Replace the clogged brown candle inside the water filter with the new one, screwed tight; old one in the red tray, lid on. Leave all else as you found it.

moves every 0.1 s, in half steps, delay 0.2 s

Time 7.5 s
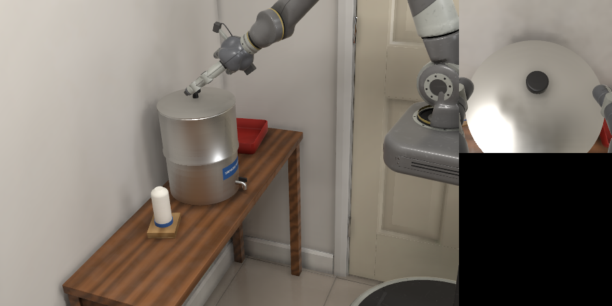C528 R470650651427560531539500592138t500417678i530621660m500578680r470621660e593545605

R489516504t500508499m500489500
R487516505t500508500m500488500
R487516505t500508500m500487500
R489516506t500508500m500488500
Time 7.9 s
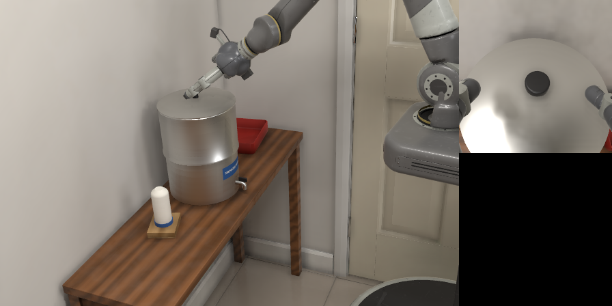C528 R468654652426560531539500592118t500426676i530622659m500567678r470622659e589547608

R490516507t500508500m500488500
R491512505t500509500m500488500
R492508503t500509500m500488500
R495502502t500510500m500488500
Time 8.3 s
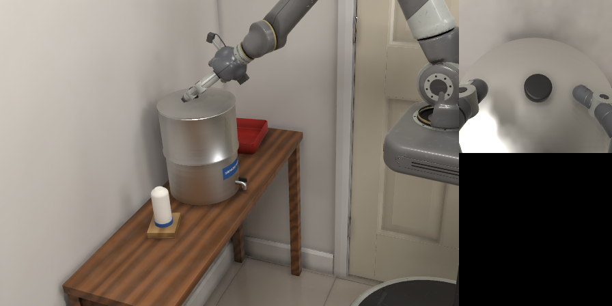C528 R465657654426560531539500592095t500434676i530622659m500552678r470622659e585549610

Rt500510500m500490500
Rt500509500m500495500
Rt500504500m500495500
Rt500504500m500495500
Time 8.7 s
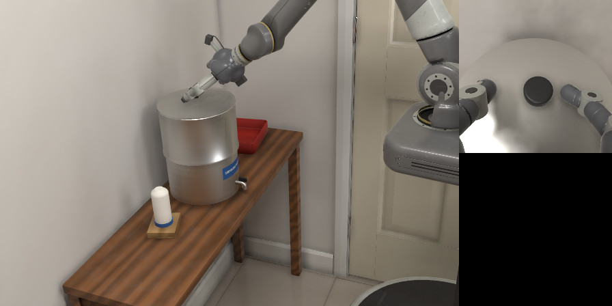C528 R464658654426560531539500592070t500445676i530622659m500538678r470622659e584550611

Rt500505500m500495500
Rm500495500
Rt500505500m500495500
Rt500505500m500495500
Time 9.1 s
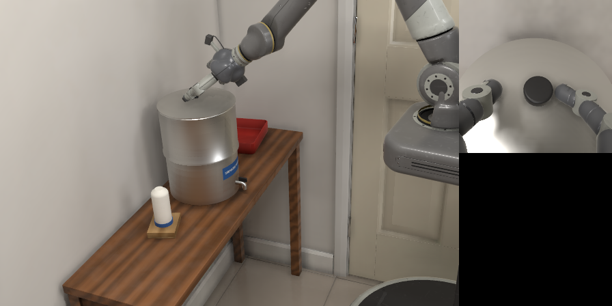C528 R464658654426560531539500592058t500450676i530622659m500532678r470622659e584550611

Rt500505500m500499500
Rt500505500m500501500
Rt500505500m500501500
Rt500506500
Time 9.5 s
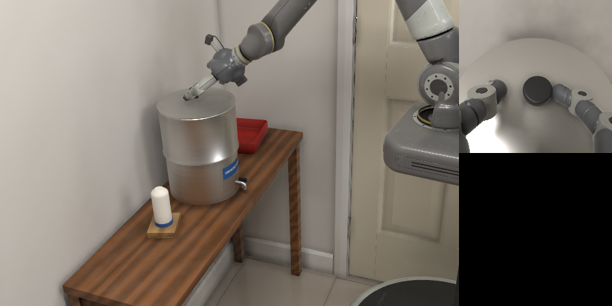C528 R464658654426560531539500592049t500456676i530622659m500528678r470622659e584550611

Rt500506500
Rt500506500
Rt500506500
Rt500506500
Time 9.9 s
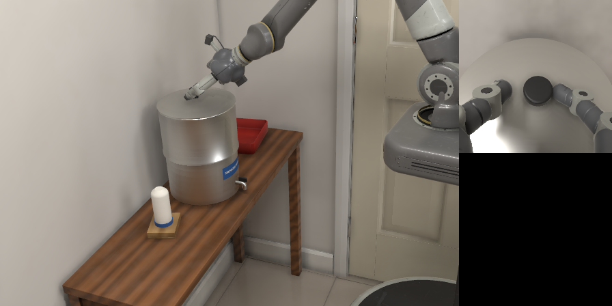C528 R464658654426560531539500592044t500462676i530622659m500529678r470622659e584550611

Rt500506500
Rt500506500
Rt500506500
Rt500506500
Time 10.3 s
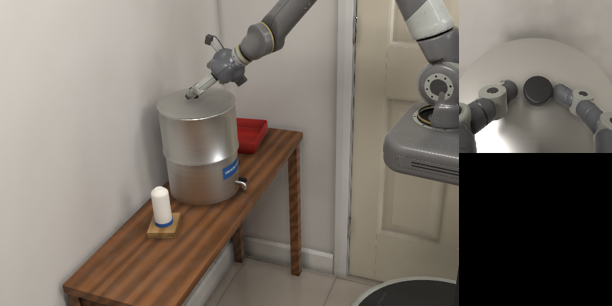C528 R464658654426560531539500592038t500468676i530622659m500529678r470622659e584550611

Rt500506500
Rt500506500
Rt500506498m500492498
Rt500514494i500499501m500477492r500499501
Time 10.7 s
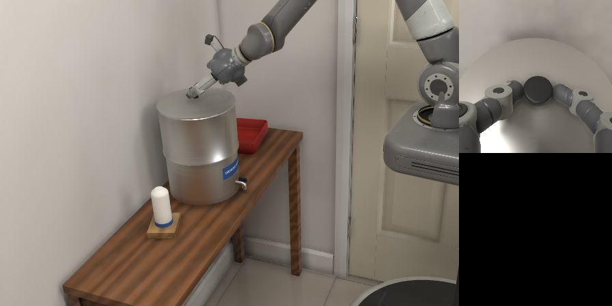C528 R464658654426560531539500592031t500475677i530622659m500530678r470622659e584550611

Rt500522490i500495504m500465485r500495504
Rt500523489i500492507m500463483r500492507
R500500500t500523490i500491507m500462484r500491507
R500496500i500492506r500492506
R500480500t500523490i500493505r500493505
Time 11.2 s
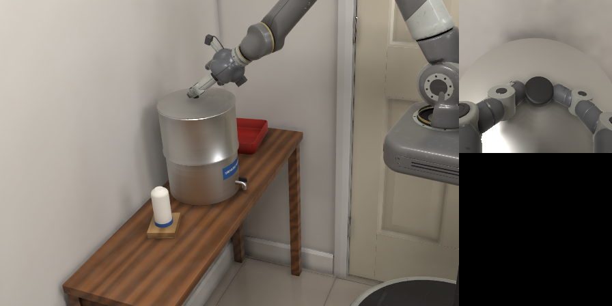C528 R464658654426560531539500592026t500478675i530616664m500528677r470616664e584550611

R500462496500498500500i500495503m500463484r500495503
R495446478502496501500
R486442458502492501500i500497502r500497502
R477450432500490500500i500495503r500495503
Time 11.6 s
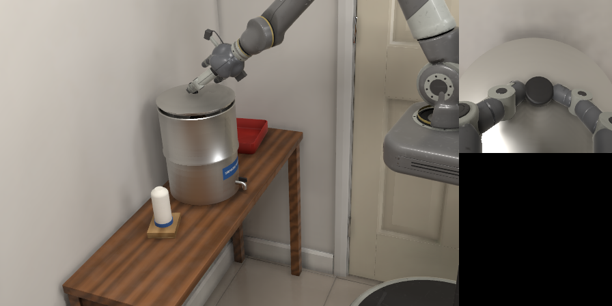C528 R464653653426560530538500592026t500478675i530608670m500528677r470608670e586548609

R472464414500490500500
R469482406500490500500
R470494404500490500500
R470504404500490500500i500498501r500498501
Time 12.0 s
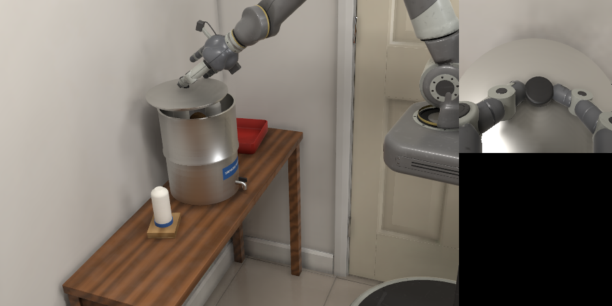C528 R458644637424560525531500595026t500478675i530603673m500527677r470603673e589545600

R470508404500490500500
R469516406500488500500
R470522409502488501500
R470532409500490500500i500498501r500498501
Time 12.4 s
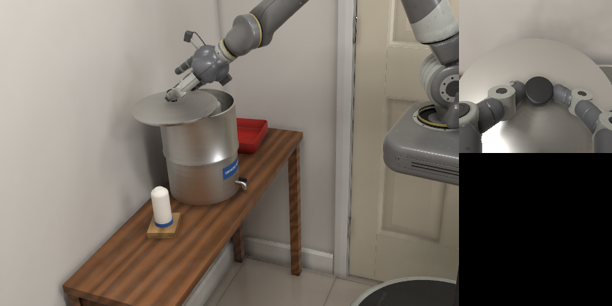C528 R451645616422560519523500597026t500478675i530601674m500527677r470601674e585546590

R471536407499490502500
R472542412499490502500
R474546419500490500500
R475554420500488500500
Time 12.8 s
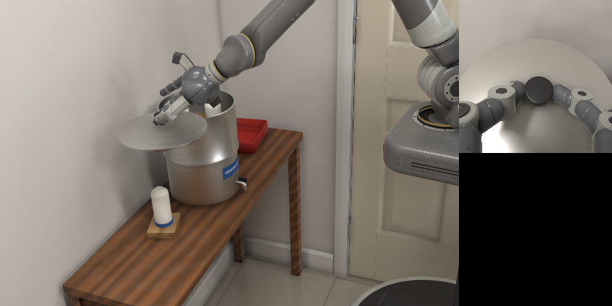C528 R444653595421560512516500599026t500478675i530600675m500527677r470600675e577549584

R475560420500488500500
R477564430499490502500
R480570433499488502500
R481576441500488500500
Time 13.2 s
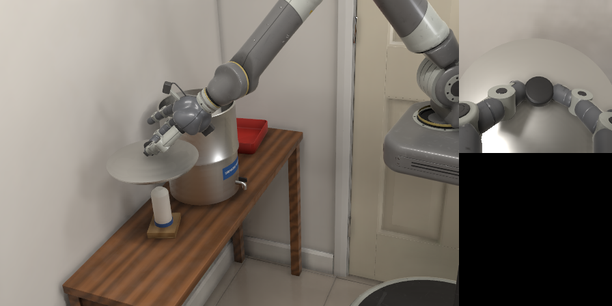C528 R438666577421560506507500600026t500478675i530600675m500527677r470600675e567556581

R483582446500490500500
R485586451499490502500
R488590459499488502500e442562511
R488592468500488500500
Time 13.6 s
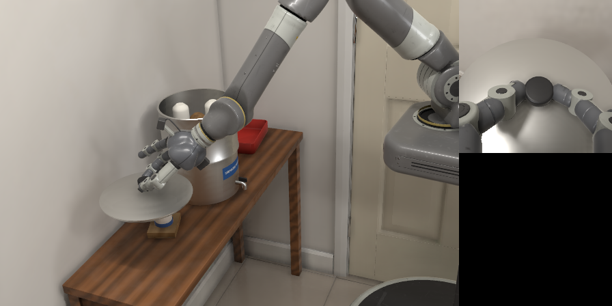C528 R434684564420560500499499600026t500478675i530600675m500527677r470600675e554566580

R490594473500488500500
R494598480497490501500
R497598488497490501500
R499590493500490500500
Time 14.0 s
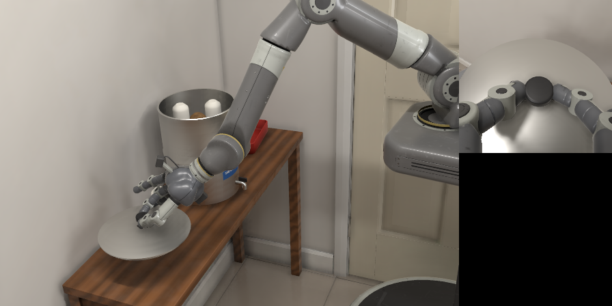C528 R431705556421560493491499600026t500478675i530600675m500527677r470600675e542581582

R499578497500492500500
R501556503499494502500
R501536503
R501516503
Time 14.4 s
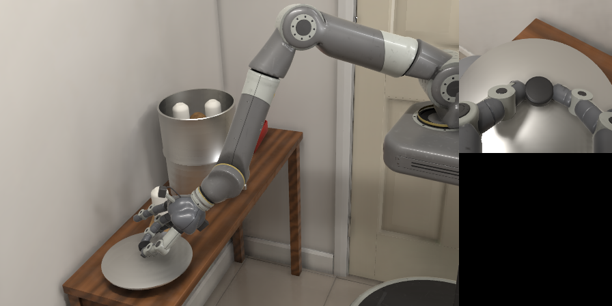C528 R431724554421560488485500599026t500478675i530600675m500527677r470600675e533597587

hold
hold
hold
R502500501
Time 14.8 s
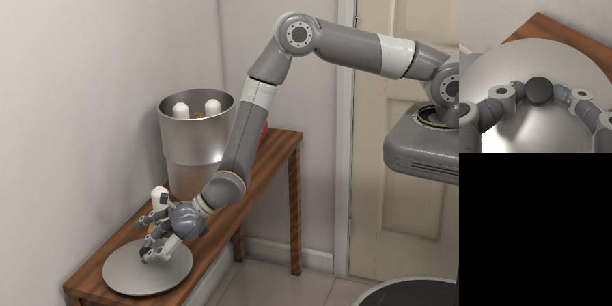C528 R431728554421560487484500599026t500478675i530600675m500527677r470600675e531602589

R502502501
R502504501
R500506500
R500506500
R500506500
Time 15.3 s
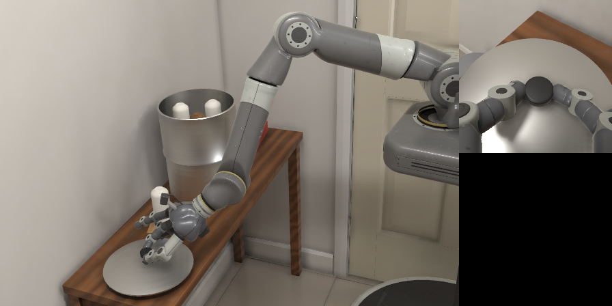C528 R431728555421560487484500599026t500478675i530600675m500527677r470600675e530602589

R502506501
R502506501
R502506501
R500498500
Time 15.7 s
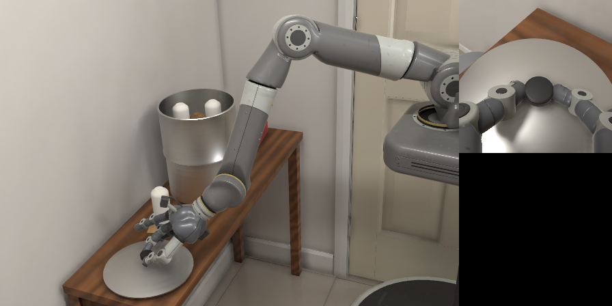C528 R431730555421560487484500599026t500478675i530600675m500527677r470600675e530604589

hold
hold
hold
hold
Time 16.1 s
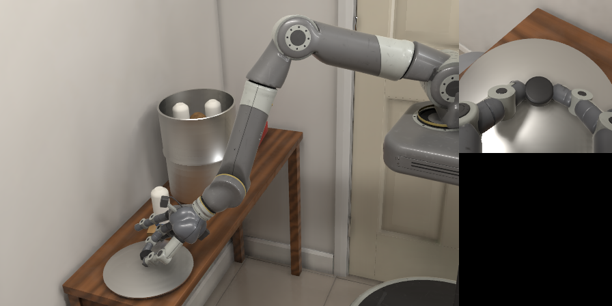C528 R431730555421560487484500599026t500478675i530600675m500527677r470600675e530604589

hold
R502500501t500518493i500499500m500469488r500499500
Rt500507498m500488497
Rt500499500i500501500m500501500r500501500
Rt500498500i500501500m500502500r500501500
Rt500497500m500503500
Rt500496500m500503500
Rt500484500i500511493m500511500r500511493
Ri500518488m500509500r500518488
Rt500489500i500518487m500504500r500518487
